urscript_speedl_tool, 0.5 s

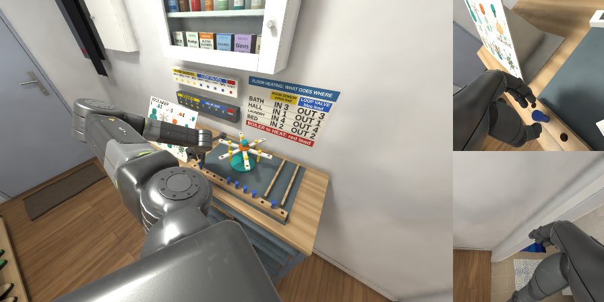R 573 27 -12, 0 100 0, 90 0 43, 96, tips 15 -12 123, 21 106 124, 4 106 125, -13 107 122, -28 104 102. L -134 535 551, 0 100 0, 57 0 -82, 31, tips 14 -24 124, 24 -70 126, 6 -70 125, -10 -40 66, -21 -39 60. Base. Head 65 40. Camera 636, 0 65 76, 100 0 0

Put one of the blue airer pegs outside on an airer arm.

speedl(in_tool([0.000, 0.001, 0.000, 0.00, 0.00, 0.00]), a=5) # right
rq_move(0) # right
set_thumb([0.000, 0.000, 0.000]) # right
set_index([0.000, 0.000, 0.000]) # right
set_middle([0.000, 0.000, 0.000]) # right
set_ring([0.000, 0.000, 0.000]) # right
set_little([0.000, 0.000, 0.000]) # right
speedl(in_tool([-0.002, -0.001, 0.029, 0.00, 0.00, 0.00]), a=5) # left
rq_move(201) # left
set_thumb([0.002, -0.011, 0.000]) # left
set_index([0.000, 0.013, 0.000]) # left
set_middle([0.000, 0.010, 0.000]) # left
set_ring([0.000, 0.000, 0.000]) # left
set_little([0.000, 0.000, 0.000]) # left
set_base([0.000, 0.000, 0.000])
set_head([0.00, 0.00])
